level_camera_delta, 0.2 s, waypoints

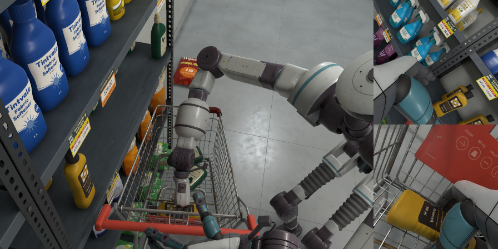R 32 1387 752, -3 100 -7, -10 -7 -99, 84, tips 21 6 153, 29 110 155, 6 111 154. L 1 771 402, -60 16 78, 77 -14 62, 119, tips 21 13 152, 30 -130 154, 6 -130 154. Camera 1923, 3 74 67, 100 -4 0

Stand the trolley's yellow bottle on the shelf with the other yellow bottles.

R500500500500500500492t501505500i500495500m500499500 L500500500
